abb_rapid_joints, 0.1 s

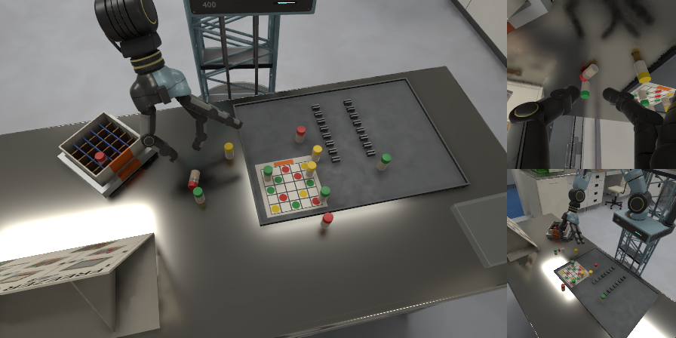R joints 67 33 51 135 -23 3 -118, 594 -109 966, 45 23 -86, -44 90 1, 34, tips 0 -30 176, 30 123 158, 0 27 178, -30 125 157. Torso joints 530. Camera 1022 31 1583, -51 2 -86, 4 100 0
MoveAbsJ [67.0,32.6,51.1,135.3,-23.1,3.4,-118.2], vmax, fine, tool0;
g_MoveTo 33.6;
Set_thumb [0.0,-29.5,176.0];
Set_index [30.3,123.4,158.2];
Set_middle [0.0,27.4,178.2];
Set_ring [-30.3,124.7,157.0];
Set_torso [530.2];

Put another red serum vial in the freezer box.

MoveAbsJ [58.1,29.1,45.5,132.7,-30.7,9.4,-102.7], vmax, fine, tool0;
Set_thumb [0.0,-29.1,175.7];
Set_index [30.3,125.6,156.8];
Set_middle [0.0,27.0,178.1];
Set_ring [-30.3,124.8,157.2];
